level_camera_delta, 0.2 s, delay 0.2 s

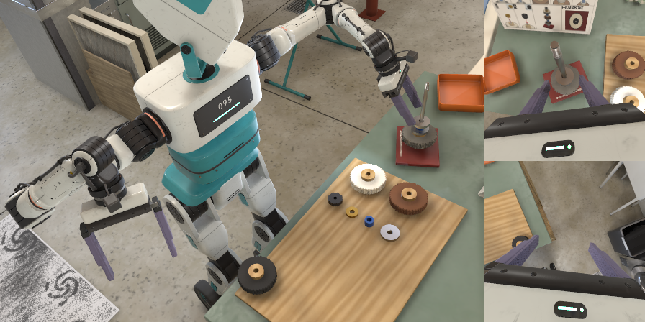R -345 827 520, 11 94 -32, -95 0 -32, 128. L 374 1017 1086, 44 87 -22, -45 0 -89, 74. Camera 1166, -11 72 68, 99 15 0

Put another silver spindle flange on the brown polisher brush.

R500500500 L519516490500500500500
